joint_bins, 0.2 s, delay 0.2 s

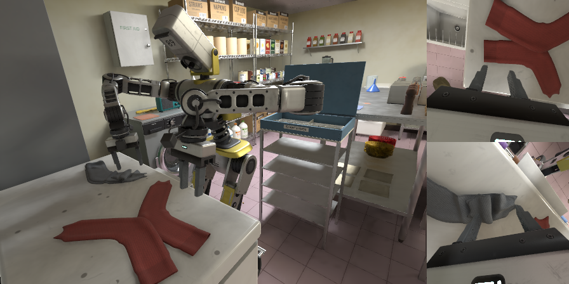R joints 106 28 -115 103 -75 67 13, 416 -80 908, -4 8 -100, -82 56 8, 76. L joints 106 71 -100 107 90 -85 37, 442 350 983, 18 1 -98, 2 -100 -1, 45. Torso joints 390. Base. Camera 717 721 1266, -66 -67 -34, -70 71 -6

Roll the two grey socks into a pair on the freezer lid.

124 122 122 128 117 124 149 188 128 128 128 128 128 128 128 105 128 128 128 128
